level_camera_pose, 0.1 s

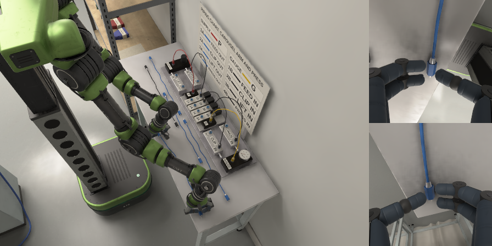R 76 1290 357, 17 98 -14, 94 -12 31, 12, tips 0 -14 127, 12 15 129, -12 15 129. L -131 1290 763, -1 98 22, -81 12 -57, 13, tips 0 15 128, 12 -15 130, -12 -15 130. Base. Camera 2105, 0 84 54, 100 0 0
R519822339517598486594488531012t500500500i500500500m500500500 L467822441499598522419512443013t500500500i500500500m500500500 B500500500

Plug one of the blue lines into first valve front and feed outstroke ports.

R519825339512598484595493531017t500496503i500501501m500501501 L467825440494598518419506441017t500502502i500498501m500499501
